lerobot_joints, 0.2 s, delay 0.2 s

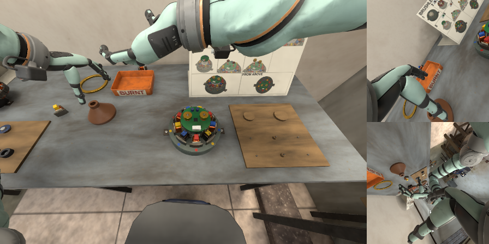R joints 139 58 -95 120 7 -4 12, 458 117 1137, 71 70 -2, -66 67 -34, 81, tips 13 -10 103, 20 89 104, 5 89 105. L joints 55 68 4 129 126 -134 88, 463 268 1003, 0 0 -100, -97 26 0, 81, tips 13 10 103, 18 -89 104, 3 -90 105. Torso joints 140. Base. Head 3 41. Camera 213 6 1233, 54 4 -84, 6 -100 -1
{"right_j1.pos": 138.7, "right_j2.pos": 58.1, "right_j3.pos": -95.3, "right_j4.pos": 119.9, "right_j5.pos": 7.4, "right_j6.pos": -3.5, "right_j7.pos": 12.1, "right_grip.pos": 100, "right_thumb_x.pos": 12.7, "right_thumb_y.pos": -10.4, "right_thumb_z.pos": 103.3, "right_index_x.pos": 19.9, "right_index_y.pos": 89.0, "right_index_z.pos": 104.3, "right_middle_x.pos": 5.4, "right_middle_y.pos": 89.5, "right_middle_z.pos": 105.3, "left_j1.pos": 54.5, "left_j2.pos": 67.6, "left_j3.pos": 4.4, "left_j4.pos": 129.3, "left_j5.pos": 126.0, "left_j6.pos": -134.1, "left_j7.pos": 88.4, "left_grip.pos": 100, "left_thumb_x.pos": 12.8, "left_thumb_y.pos": 10.4, "left_thumb_z.pos": 103.3, "left_index_x.pos": 17.8, "left_index_y.pos": -89.1, "left_index_z.pos": 104.2, "left_middle_x.pos": 3.4, "left_middle_y.pos": -89.6, "left_middle_z.pos": 105.2, "t1.pos": 139.9, "forward.pos": 0.0, "left.pos": 0.0, "turn_left.pos": 0.0, "pan.pos": 3.4, "tilt.pos": 41.3}

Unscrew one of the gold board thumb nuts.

{"right_j1.pos": 144.7, "right_j2.pos": 54.3, "right_j3.pos": -98.6, "right_j4.pos": 121.6, "right_j5.pos": 50.1, "right_j6.pos": -31.1, "right_j7.pos": 53.0, "right_grip.pos": 100, "right_thumb_x.pos": 12.6, "right_thumb_y.pos": -10.2, "right_thumb_z.pos": 103.3, "right_index_x.pos": 19.9, "right_index_y.pos": 89.0, "right_index_z.pos": 104.3, "right_middle_x.pos": 5.4, "right_middle_y.pos": 89.5, "right_middle_z.pos": 105.3, "left_j1.pos": 54.7, "left_j2.pos": 67.8, "left_j3.pos": 4.5, "left_j4.pos": 129.3, "left_j5.pos": 126.3, "left_j6.pos": -134.1, "left_j7.pos": 88.5, "left_grip.pos": 100, "left_thumb_x.pos": 12.8, "left_thumb_y.pos": 10.4, "left_thumb_z.pos": 103.3, "left_index_x.pos": 17.8, "left_index_y.pos": -89.1, "left_index_z.pos": 104.2, "left_middle_x.pos": 3.4, "left_middle_y.pos": -89.6, "left_middle_z.pos": 105.2, "t1.pos": 139.1, "forward.pos": 0.0, "left.pos": 0.0, "turn_left.pos": 0.0, "pan.pos": 3.4, "tilt.pos": 41.4}
